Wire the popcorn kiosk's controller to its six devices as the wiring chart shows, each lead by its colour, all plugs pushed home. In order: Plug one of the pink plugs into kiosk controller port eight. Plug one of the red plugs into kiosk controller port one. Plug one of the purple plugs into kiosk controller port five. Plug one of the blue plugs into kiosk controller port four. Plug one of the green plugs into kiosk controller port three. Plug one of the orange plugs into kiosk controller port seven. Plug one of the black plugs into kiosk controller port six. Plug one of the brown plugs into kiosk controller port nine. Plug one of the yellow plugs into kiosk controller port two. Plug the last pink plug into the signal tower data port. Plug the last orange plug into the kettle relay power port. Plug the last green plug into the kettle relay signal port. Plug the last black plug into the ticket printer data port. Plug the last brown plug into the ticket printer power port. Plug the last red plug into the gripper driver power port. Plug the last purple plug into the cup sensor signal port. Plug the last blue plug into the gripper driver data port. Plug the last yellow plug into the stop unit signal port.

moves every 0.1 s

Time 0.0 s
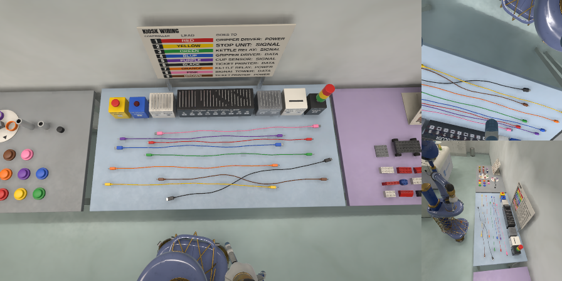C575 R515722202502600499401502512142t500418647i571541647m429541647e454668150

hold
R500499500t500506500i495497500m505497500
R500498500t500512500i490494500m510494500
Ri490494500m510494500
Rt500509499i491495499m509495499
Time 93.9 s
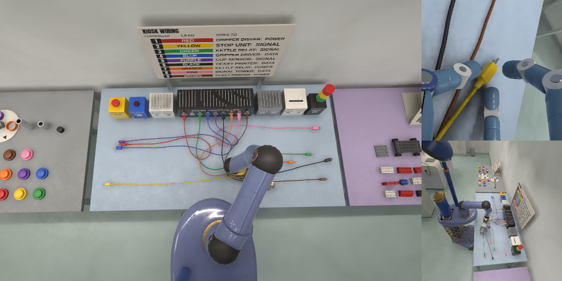C575 R567808278577559474500460408026t500479645i518511646m482510646e538693287

R506508497t500498501i501500501m499501501
Rt500499501i496497498m503497499
R502505497t500502500i490494495m507494496
Rt500507498i484491491m513490492
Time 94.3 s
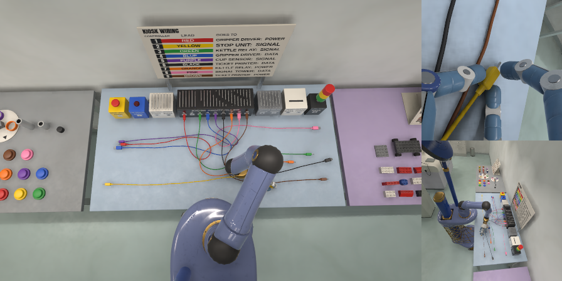C575 R568809278577559475501461408016t500485643i515508645m486509645e539694287

Rt500507498i486492492m513491492
Ri491495496m511492494
Rt500505499
Rm511491494
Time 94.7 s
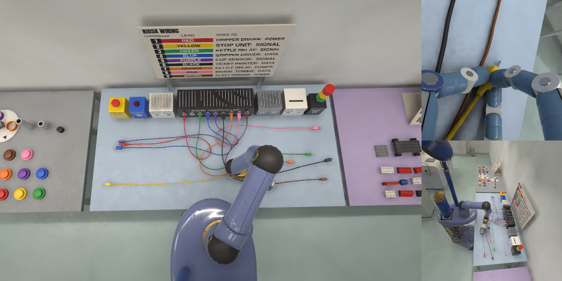C575 R568809278577559475500461408006t500488642i505503640m489509644e539694288

Rt500506498i495497498
R501501498m512490493
R501498498
R501493498
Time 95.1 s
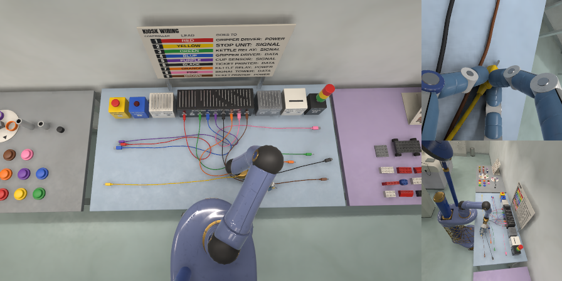C575 R568809277577559475500460408005t500487643i505502641m489509644e539694287

R501486499t500507497i494497496m512490492
R500486500t500504499i499500500m507493496
hold
hold
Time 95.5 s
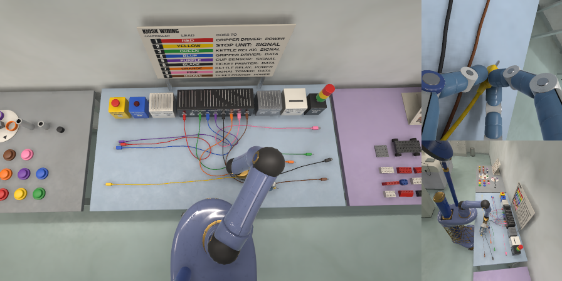C575 R568805277577559475500460408006t500486644i505502641m490509645e538689285

hold
Rt500506497i498499499m508493495
R497488501500497500500t500510496i494497497m512490493e499490494
R493469503501492500500t500510495i493496496m513490492e491471484
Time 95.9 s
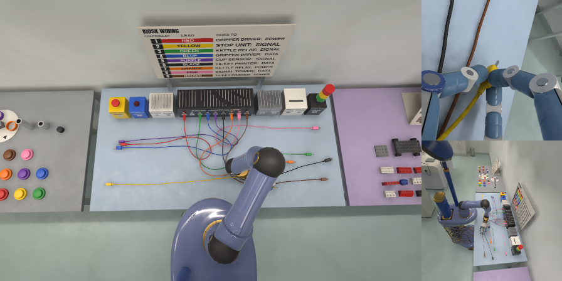C575 R567803277577559476502460408005t500487644i504502641m490509645e538688284

R489454506501488499500t500510495m513489491e482457475
R487449509501486498500t500511495i492496495m515488490e477454469
R481452516500485498500t500513493i490495493m517487488
R470459525500484498500t500515492i488494491m519486486
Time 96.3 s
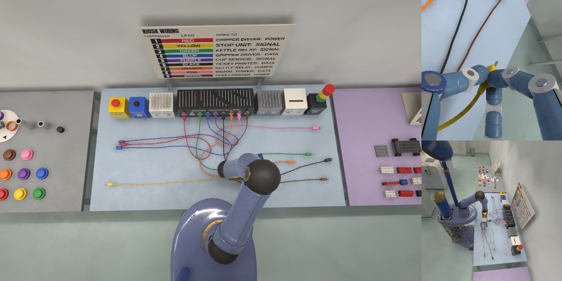C575 R560780284581558496523461411004t500487644i503502641m490509645e528669272

R460471531500484497500t500516491i487493490m520485485
R453483533500485497500i488493491
R450492533499485497500
R449496532499485497500e478509516
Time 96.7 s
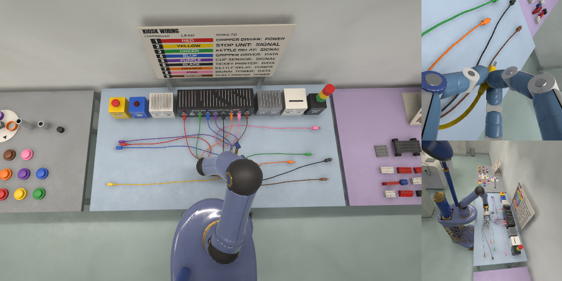C575 R542773297583555512539460417003t500488644i503502641m491509645e516665271

R449499533500484498500e480512517
R450502534501481498500e478513517
R450505535501478498500e477514517
R450509535501475498500e478515516
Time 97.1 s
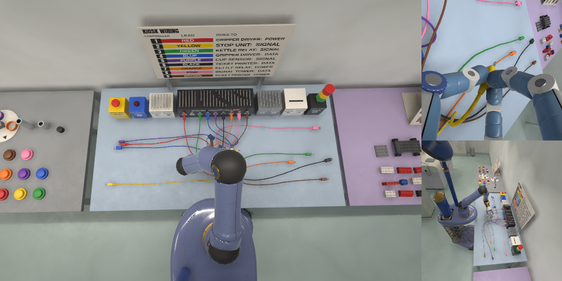C575 R517774314577552538562458433003t500488644i503501641m491509645e506670278

R453512533501473498500e480516515
R457515531502472499500
R460517530502472500500
R462517528502472500500
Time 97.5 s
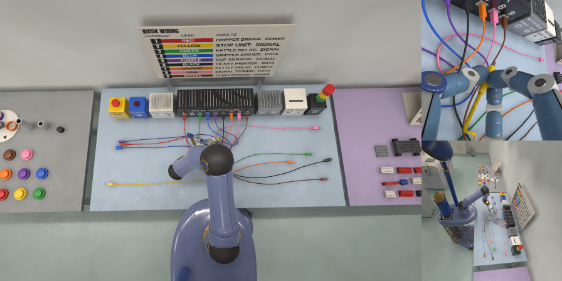C575 R499780327560550563580458457003t500488644i503501640m491509645e498677284

R465518527502472500500
R466519526502471500500i489494492m519484485
R468519526502471500500
R468519526502471500500e505517512
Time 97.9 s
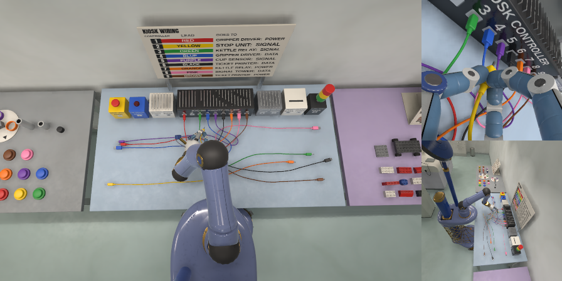C575 R483788340530547583590457492003t500488644i503501640m491509645e495684289

R470520526501473500500
R473523528501475500500
R481522528501482500500m518483485
R492517526500491501500
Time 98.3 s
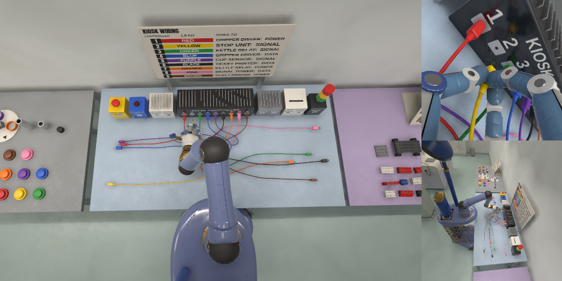C575 R469797352501545589588456521002t500488644i503501640m491509645e497693294

R499510519
R502505509
R501501502500499500500t500514492i493496495m514484488
R501500500t500510494i497499498m510486491
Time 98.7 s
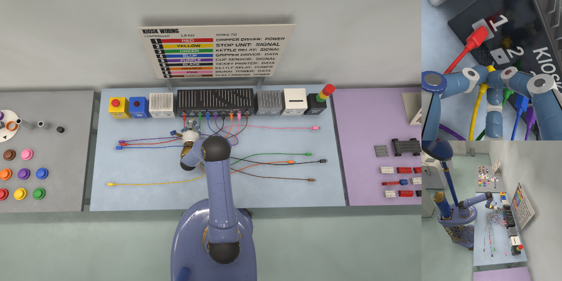C575 R469799357498545589587457524002t500488644i502501640m491509645e498695296

hold
R501500500503500501500m510485491
R501501500511500501500
R501502500515500501500t500511495i494497496m513489491
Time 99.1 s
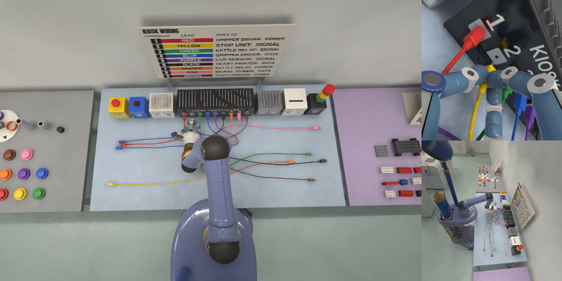C575 R469799357498536593588456519003t500487644i503501640m491509645e497699297

R500501502510500501500t500513494i492496495m515488489
R500500504t500514493i490495493m517486487
R500499506t500511495i494497497m513488491
R500500506
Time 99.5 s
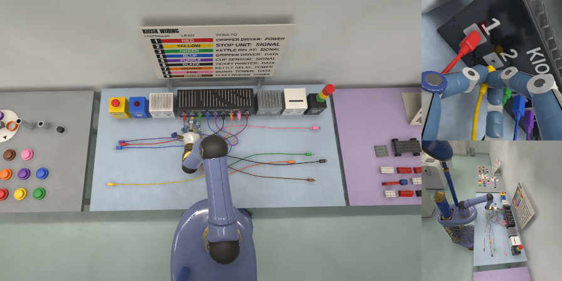C575 R469799359498531595588455517003t500488645i502501641m492510645e496703299

R501500507
R501500506i493497496
Rt500513493i491495494m516486489
R500500503t500515492i489494492m518485487
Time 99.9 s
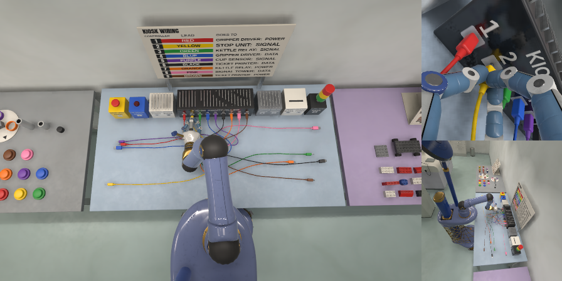C575 R469799360498531595588455517002t500488645i502501641m491509645e496703299

Rt500517490i487493490m520484484
hold
R500500503t500518490i486493489m521483483
R500501506i486492489
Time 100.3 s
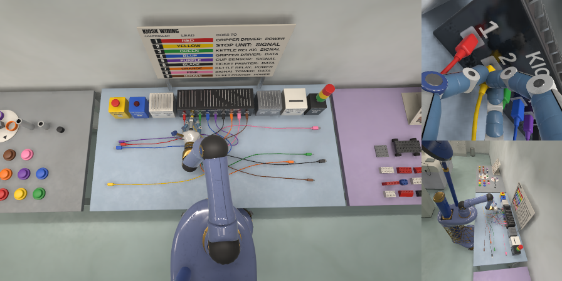C575 R469799360498531595588455517002t500488645i502501640m492509645e496703299

R500501509t500518490i485492489m522483483
R500501512
R500502514i486492489
hold
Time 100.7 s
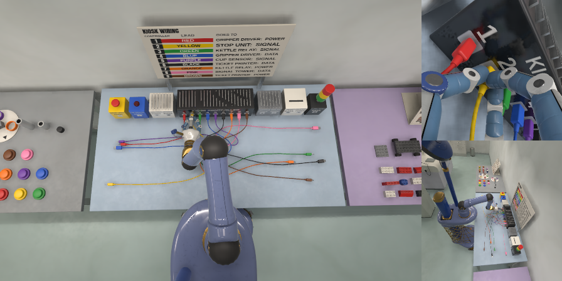C575 R469799362498531595588455517001t500488645i502501640m492509645e496704299

R501502509
hold
R501502509
R501502508t500517491i487493491m521484484
R501502504t500510495i495498497m512489491
R501502501t500499500i507505504m500496499
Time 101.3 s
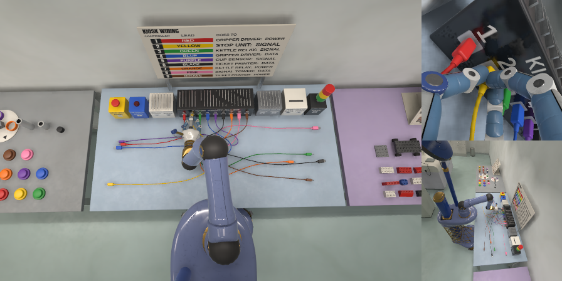C575 R469799362498531595588455517002t500488645i502501640m492510645e496704299

R501502500t500494502i513508506m493500502
Rt500494502i515509507m492500502
R501501499t500494502i511506504m491500502
R500497495i504502501m492499501
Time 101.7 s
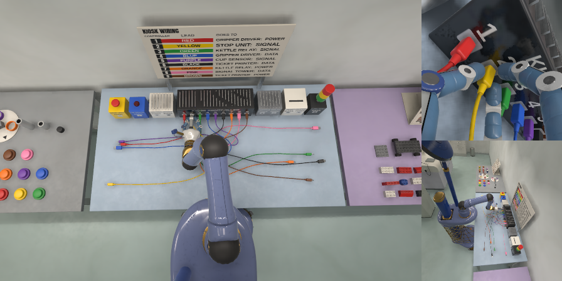C575 R469799362498531595588455517018t500483647i515509647m487509646e496704299

R500489489m493500501
R507483485500501500500t500494500i503502500m491502501
R525483486499506500500t500494499i505503500m493504500
R542487490497510500500t500496499m498503500
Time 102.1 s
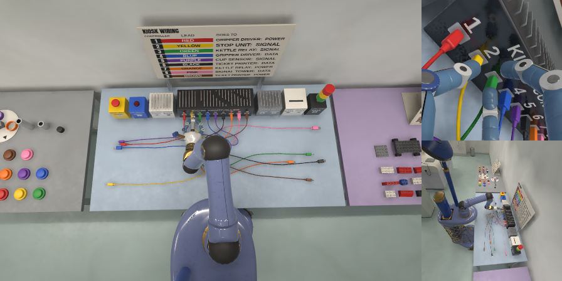C575 R474793357501532595588455514029t500477647i518510647m478510647e499697297

R553492494496513500500t500499500
R559495496496514500500m502501500
R560496497496515501500
R561497497496515501500
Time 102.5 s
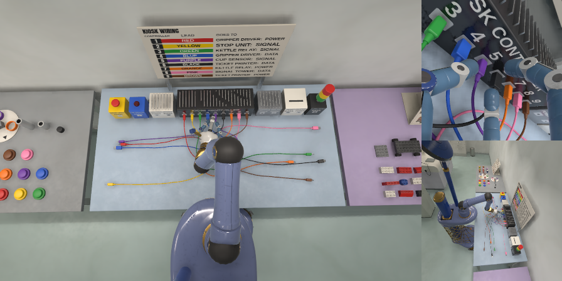C575 R499791354519537591590457499033t500476647i521512647m479512647e509690293

R561498497496515500500
R561499497496515500500
R561499497496515501500e525492491
R561499497496515501500e526493490
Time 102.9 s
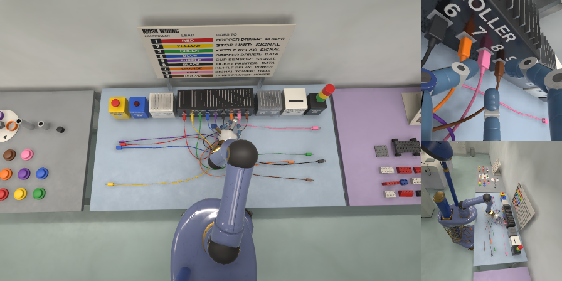C575 R526791353538543582588457482032t500476647i521512647m479512647e519686290

R560499498496514501500
R559500498497514502500
R560501497497515502500
R561502497497515502500
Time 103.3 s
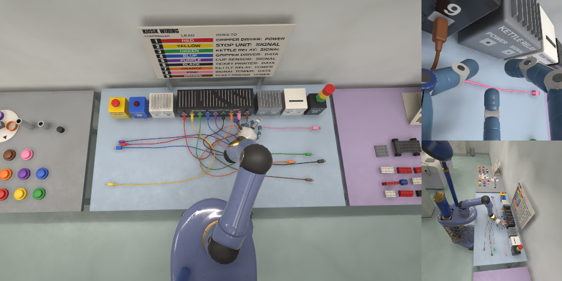C575 R553791352553547570584458465032t500476647i521512647m479512647e528684286

R560503497497514502500
R559503497497514503500
R560504497497515503500
R560505497497515503500
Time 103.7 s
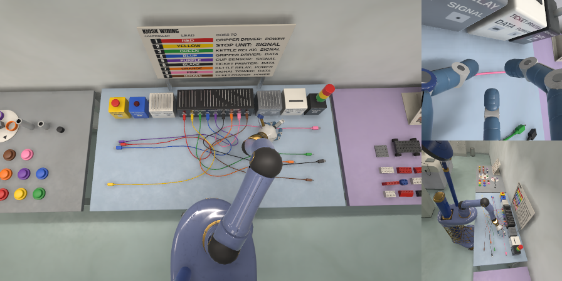C575 R581793350565552555576459450032t500476647i521512647m479512647e536686284

R559506498497514503500
R559506498497514503500e517515501
R560506498498515503500e517518502
R554510500498513503500e515523505
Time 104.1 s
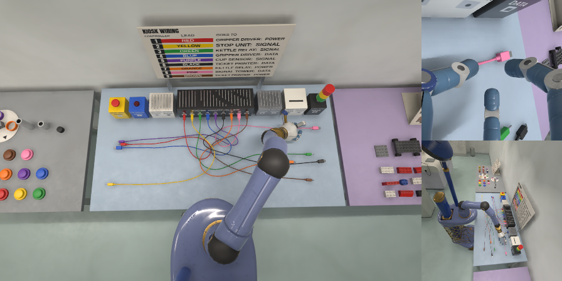C575 R607796349572558538565460436032t500476647i521512647m479512647e543692284

R539518506498508502500
R523521509
R509513505500501500500
hold
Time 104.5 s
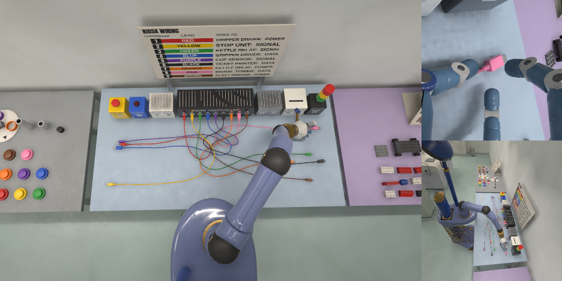C575 R619803351574560531561460431032t500476647i521512647m479512647e547702287

hold
hold
R516506504500496499500t500499500i501501500m499500500
R531513507500493499500
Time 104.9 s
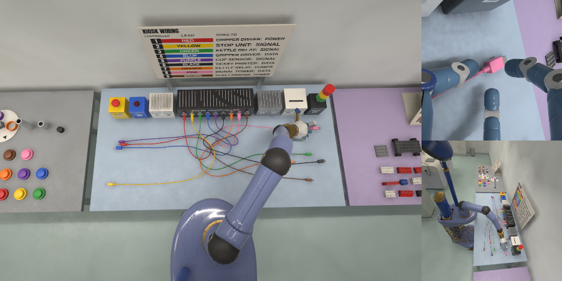C575 R621804351574559533562460433033t500476647i521512647m479512647e548704287

R529516505500495500500
R516514502
R506508501
Rt500501501i498498500m502498500
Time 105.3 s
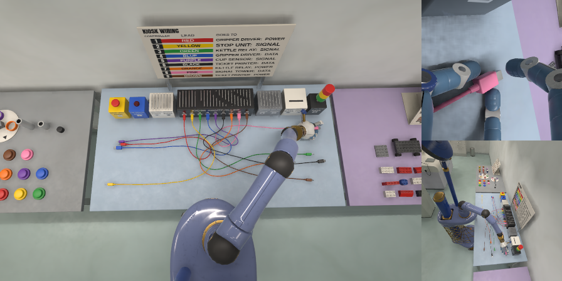C575 R629808353572559536565460435031t500478645i522513647m480513646e552711286

R502506499t500506501i493496500m506495500
Rt500508502i490494500m508493501
Rt500499501i497498499m501497500
Rt500501498i493496495m506494495
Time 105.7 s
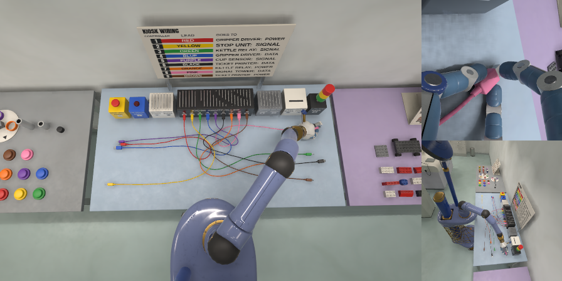C575 R630809353572559536565460435017t500486646i515508647m486511648e553711286

Rt500505495i489494492m512490490
Rt500508495i488493492m513490491
Rt500509496i490494495m512490493
Ri495497498m509489494
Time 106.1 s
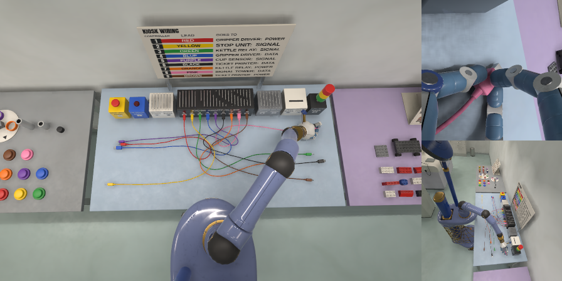C575 R630809353572559536565460435008t500486643i506503640m489511644e553711286

Ri497498499m510488494
R500499500m510487493
R500495499t500508497
R500489498t500507497i500499500m508488494
